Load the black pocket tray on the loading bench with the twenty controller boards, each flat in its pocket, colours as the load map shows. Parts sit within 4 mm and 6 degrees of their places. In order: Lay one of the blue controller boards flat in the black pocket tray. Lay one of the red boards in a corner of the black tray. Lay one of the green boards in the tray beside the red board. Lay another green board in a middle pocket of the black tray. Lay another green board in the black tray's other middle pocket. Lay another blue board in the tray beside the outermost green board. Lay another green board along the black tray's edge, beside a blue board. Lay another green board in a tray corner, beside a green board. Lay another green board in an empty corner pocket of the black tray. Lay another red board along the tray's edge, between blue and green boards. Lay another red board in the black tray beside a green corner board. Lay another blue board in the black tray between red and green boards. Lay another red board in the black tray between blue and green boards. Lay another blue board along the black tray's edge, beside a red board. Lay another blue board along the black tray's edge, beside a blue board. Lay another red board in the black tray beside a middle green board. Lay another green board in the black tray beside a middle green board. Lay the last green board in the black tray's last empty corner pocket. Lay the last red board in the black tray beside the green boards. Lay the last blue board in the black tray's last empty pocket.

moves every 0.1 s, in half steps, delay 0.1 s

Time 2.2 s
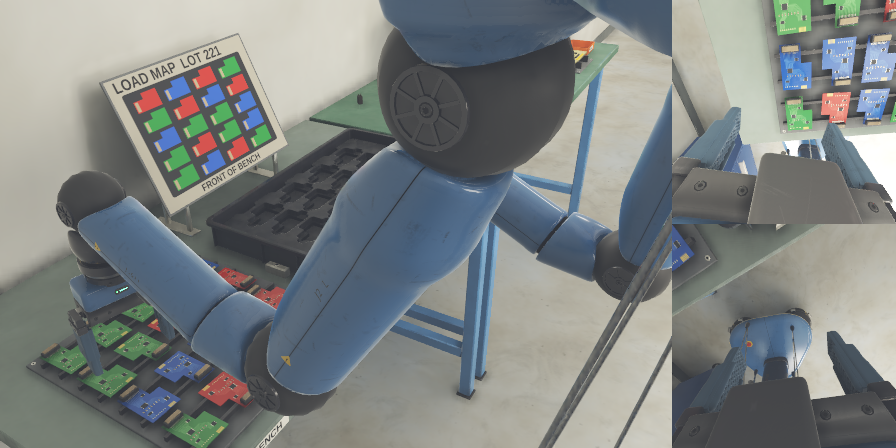C530 R538652470500600500576500565094e596616420 L429640415500600500576500565094e489606369

hold
B501499500
B505498500
B509495499
B512493499
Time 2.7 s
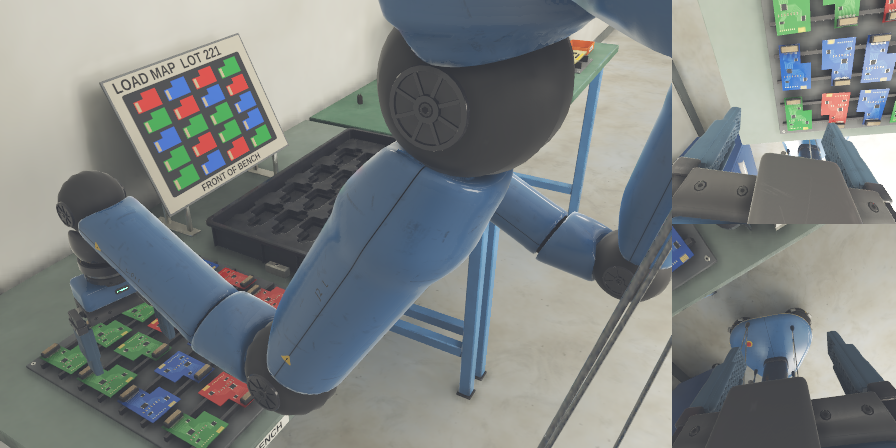C530 R537652470500600500576500565094e596616421 L428640415500600500576500565094e489606369

B516491499
B520490499
B523488498
B525486498
